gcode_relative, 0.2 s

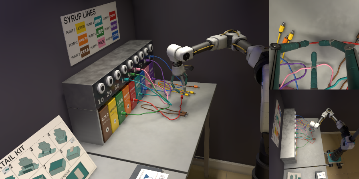R 504 -378 969, -7 -22 -97, 41 88 -23, 29, tips 0 -21 199, 18 10 199, -18 10 200. Base. Camera 128 1101 1681, 40 -82 -41, -91 -39 -10

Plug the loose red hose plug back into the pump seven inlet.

G91 G1 X12.9 Y-18.9 Z-7.0 A-3.5 B1.7 C15.4 S29.3
